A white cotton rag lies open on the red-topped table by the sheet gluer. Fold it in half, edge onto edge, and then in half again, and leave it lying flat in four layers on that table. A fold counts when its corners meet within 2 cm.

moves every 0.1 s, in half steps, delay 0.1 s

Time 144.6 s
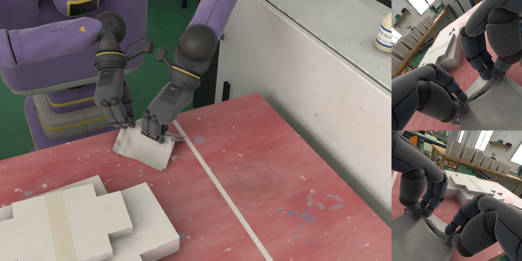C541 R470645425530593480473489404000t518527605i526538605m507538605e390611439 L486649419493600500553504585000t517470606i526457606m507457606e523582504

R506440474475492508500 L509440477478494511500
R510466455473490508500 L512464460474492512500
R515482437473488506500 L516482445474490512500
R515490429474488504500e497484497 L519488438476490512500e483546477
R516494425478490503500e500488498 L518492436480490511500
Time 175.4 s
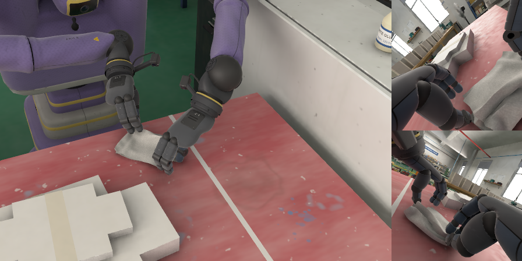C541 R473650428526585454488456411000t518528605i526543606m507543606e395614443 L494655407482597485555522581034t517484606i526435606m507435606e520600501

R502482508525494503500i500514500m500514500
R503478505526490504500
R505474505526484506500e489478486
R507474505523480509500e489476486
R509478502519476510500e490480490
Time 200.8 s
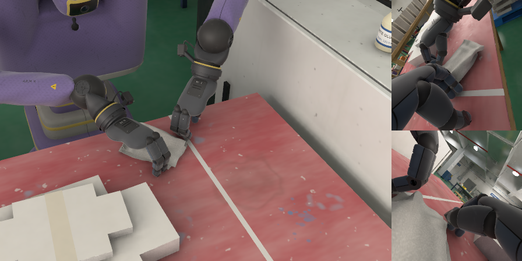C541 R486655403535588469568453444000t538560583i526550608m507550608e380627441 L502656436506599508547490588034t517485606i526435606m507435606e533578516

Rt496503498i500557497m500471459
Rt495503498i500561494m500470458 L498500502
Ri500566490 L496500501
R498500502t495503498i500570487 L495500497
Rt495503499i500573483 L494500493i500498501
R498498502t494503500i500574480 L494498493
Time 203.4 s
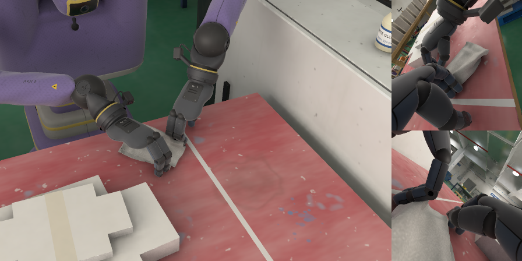C541 R486656404535588469568453444000t537564583i526555609m507555609e380627442 L500656433506599509547490588041t517488606i526431607m507431607e531579513

R485460499507502503500t496501499i500552495 L516442507500502500500i500487499
R473444500512504506500i500546498 L523440503502502502500i500498500
R461438511516506509500i500545499 L523452491503504505500i500502500
R450444524519508510500t495501500i500544499 L522464481504504507500
R445448531521508512500t495502499 L519470477504504507500i500501500m500501500
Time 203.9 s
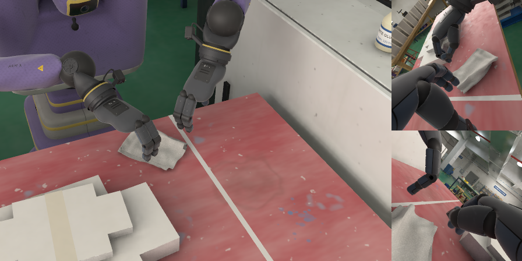C541 R479644405530593477568462437000t537563583i526554609m507554609e376621438 L505643431503599510549490586071t517503606i526416606m507416606e533577516

R443448531521510512500t496502498i500545500e471466482 L517470478501506506500e483510477
R442450532517510511500t495502498i500546500e472466484 L517470484502504502500
R441450530515512511500t496502497 L518466490
R439450530515512511500t495502498 L519466494502502498500
R439454530513512511500t496502498 L520470498503502497500
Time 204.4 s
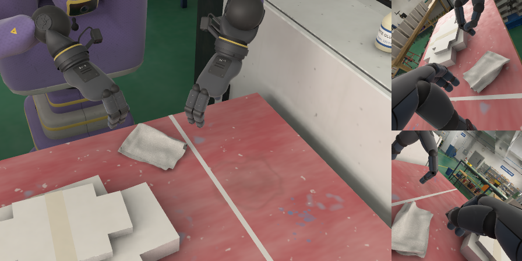C541 R463631414519598490564480426000t537562584i526551608m507551608e367613433 L511635426501599512552489585070t517503606i526417606m507417606e530578512

R437456529513512511500t496502497 L519470502
R439462528513512511500t497501498i500550500 L519472504502500500500
R461476519t497502497 L511482504
R487490507503502503500t497502498 L502492502
Rt497502497m500471458
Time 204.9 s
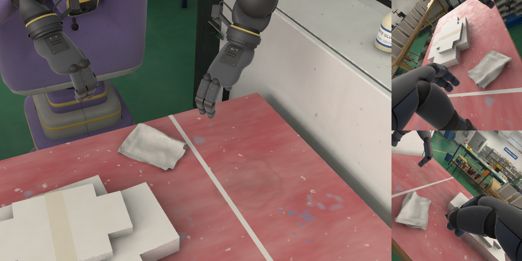C541 R450622421510599498558492419000t538561583i526550608m507550608e361608432 L516629426502599514553487584070t517503606i526417606m507417606e529576511

Rt497501498m500471461
R504500499t497501499m500471458 L497500505
R528514489493496497500t497502497 L494510510498500498500
R554530477484492493500i500551500m500471461 L491522514497500497500
R564538475480490492500m500471458 L487528515497500497500
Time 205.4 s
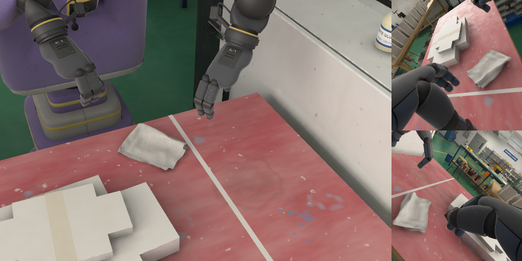C541 R454624418511599495560489421000t538560583i526550608m507550608e363608432 L515631427503599513553487584070t517503606i526417606m507417606e530577512

R564538475480490494500t497502498e537516508 L483528514495500497500
R563540478480490494500t497501500m500471459 L481528515495500497500
R563542480480490492500t497502498m500471458 L481530515497500497500e503502503
R562546482480490492500t497502498m500472462 L478532513497500497500
R562548482480490492500 L476530512495500497500
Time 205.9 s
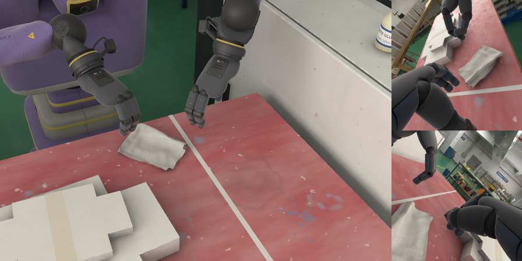C541 R472636411518596478566472430000t538560583i526550608m507550608e373613434 L511640430506599510552488584070t517503606i526417606m507417606e533577515

R560550486479492490500t497502498m500471458 L474532512
R557550489477492491500m500471461 L472534511498500500500
R550548493480494492500m500472462 L473532508498500502500
R540540495484494493500m500471458 L475526508
R522522499491496496500t497501500m500471461 L483512506498500500500
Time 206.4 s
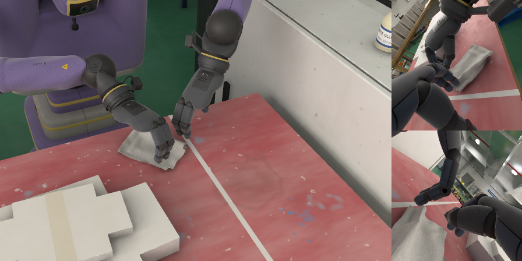C541 R488650406526589463568456442000t538560583i526550608m507550608e384622440 L504649432506600508552491585070t517503606i526417606m507417606e533579515

Rt497501499m500472462
Rt497502498 L498496502
Rm500471461
Rt498501499m500472460
Rt497502498m500472462
R498496500t498501499m500471461
R498496498t497501498m500472460
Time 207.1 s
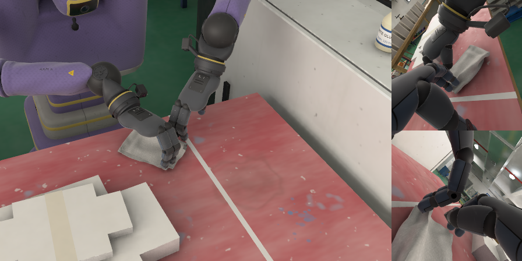C541 R490652406527588461569454444000t538560582i526550608m507550608e386624442 L503650433506600507552491585070t517503606i526417606m507417606e533580515

Rt497501500m500472462
Rt497502498m500471461
Ri500550500m500472460
Rt498501499m500472462
R498500502t497502498m500471461 L498500500
R497504503m500472460e502498500 L496506499
R497506503t497501499i500549500m500472462e502500500 L496510499
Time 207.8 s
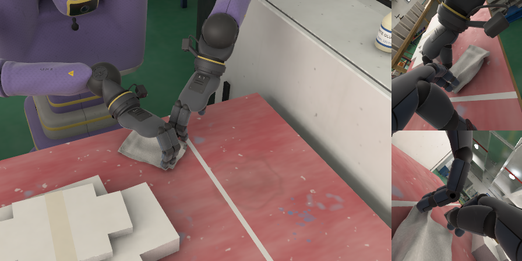C541 R490652406527588461569454444000t538560582i526550608m507550608e386624442 L503651433506600507552491585070t517503606i526417606m507417606e533580515

R498506502t498501500m500471461e503502503 L498512500
R498506502t498502498i500549501m500472462e503504503 L498512500
Rt498502497i500548501m500470458e502502502 L498510500
Rt496502498i500551500m500472460 L498506502
Rt496502500m500471461
